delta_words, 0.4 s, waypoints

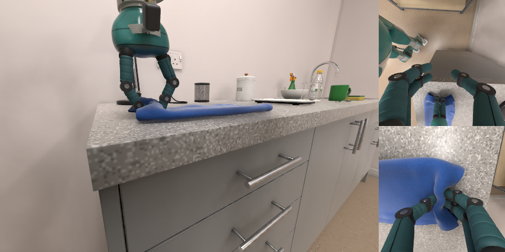R -70 22 266, 7 100 5, -86 9 -50, 10, tips 0 -18 146, 12 10 147, -12 8 148. L -246 -85 159, 0 100 0, -52 0 86, 36, tips 0 27 145, 12 -26 146, -12 -26 147. Camera 951, 0 22 98, 100 0 0

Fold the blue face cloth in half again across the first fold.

R up 10 tipaway 0 close 10t500501500i500491499m500497498 L right 0 open 1t500500500i500500500m500500500
